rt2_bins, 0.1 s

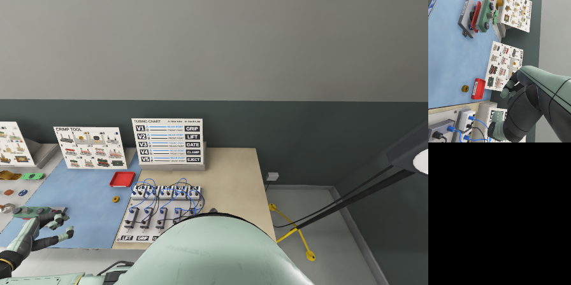R 256 578 244, 58 -50 -64, 65 76 0, 20, tips 22 29 129, 22 84 131, 8 52 89, -13 48 80. Base. Head 0 49. Camera 108 0 903, 66 0 -75, 0 -100 0

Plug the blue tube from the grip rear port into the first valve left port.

1 128 128 128 128 128 128 209 128 128 128 128 128 128 128 128 128 128 128 128 128 128 128 128 128
